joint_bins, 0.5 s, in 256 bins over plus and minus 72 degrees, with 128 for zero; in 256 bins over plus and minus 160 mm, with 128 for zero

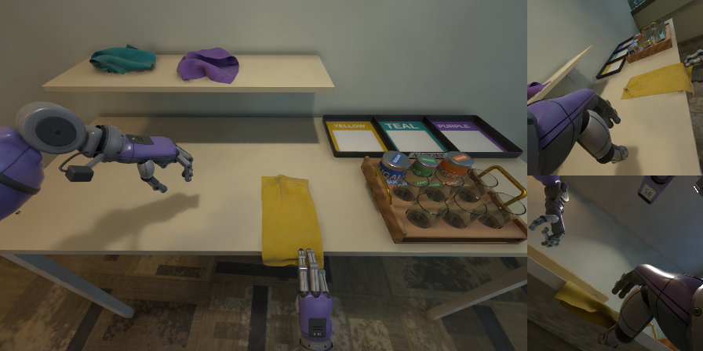R joints 38 29 -87 83 -107 -100 125, 378 -91 791, 100 -1 -9, 9 0 100, 66, tips 15 6 124, 24 87 125, 6 88 125, -10 40 66. L joints 70 61 -41 109 84 -61 -18, 509 203 932, 6 -8 -100, -61 79 -10, 40, tips 15 -19 125, 24 -74 126, 6 -75 125, -10 -40 66. Torso joints 413. Base. Head 0 46. Camera 173 0 1295, 70 0 -72, 0 -100 0

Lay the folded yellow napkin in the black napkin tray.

130 128 129 127 129 130 129 171 128 128 128 128 127 128 128 128 128 128 128 128 128 128 128 128 128 128 128 107 128 128 128 128 128 128 128 128 128 128 128 128 128 128 128 128 128 128
